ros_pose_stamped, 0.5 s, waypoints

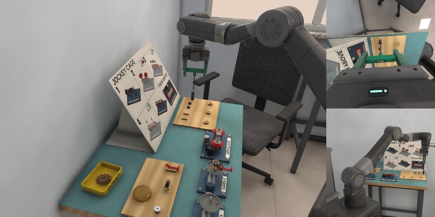R 775 -140 139, 0 0 -100, -87 -49 0, 75. Base. Camera 152 750 635, 57 -63 -53, -74 -68 1
pose: {position: {x: 0.7749, y: -0.1402, z: 0.1389}, orientation: {x: 0.862, y: -0.507, z: -0.002, w: 0.001}}
gripper: {position: 0.0750}
base: {forward: 0.0000, left: 0.0000, turn_left: 0.000}

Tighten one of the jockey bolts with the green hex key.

pose: {position: {x: 0.6161, y: -0.0297, z: 0.1554}, orientation: {x: 0.908, y: -0.419, z: -0.005, w: -0.001}}
gripper: {position: 0.0650}
base: {forward: 0.0001, left: 0.0000, turn_left: 0.000}
